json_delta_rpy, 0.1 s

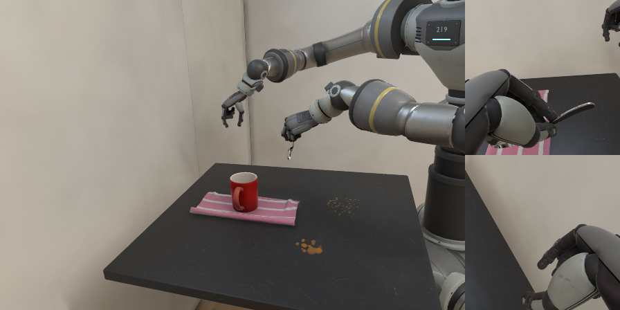R 544 -490 186, 0 0 -100, 94 -34 0, 19, tips 13 18 105, 13 61 105, 5 36 62, -8 34 55, -18 33 51. L 491 -202 199, -19 -54 -82, -91 41 -6, 0, tips 12 -34 104, 21 -43 105, 5 -45 105, -8 -35 47, -18 -35 43. Camera 1057 622 505, -39 -86 -33, -90 43 -6

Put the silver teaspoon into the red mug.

{"right": {"grip": 0.24}, "left": {"position": {"x": 13.5, "y": -7.1, "z": 2.2}, "rotation": {"roll": -3.0, "pitch": 1.1, "yaw": 2.3}}}
